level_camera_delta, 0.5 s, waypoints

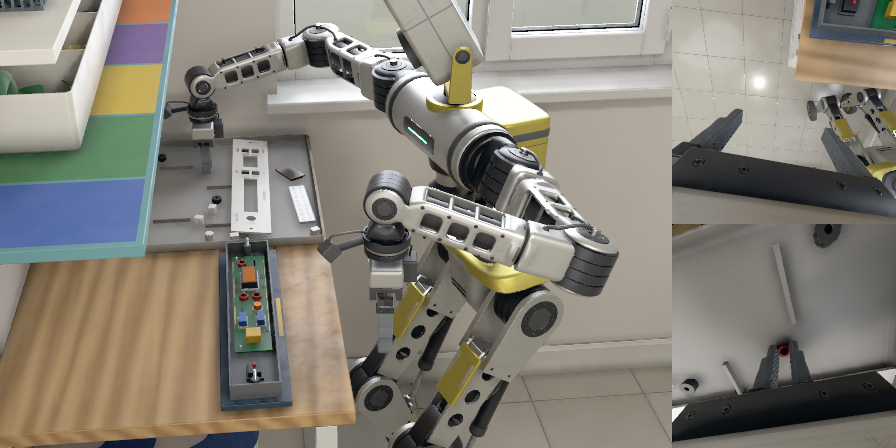R -307 1056 2074, 0 100 0, -7 0 100, 16. L 68 876 1212, 0 100 0, 4 0 100, 110. Base. Camera 1075, 0 51 86, 100 1 0

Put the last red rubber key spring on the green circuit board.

R504450482500499500484 L500500500500499501500 B500500500
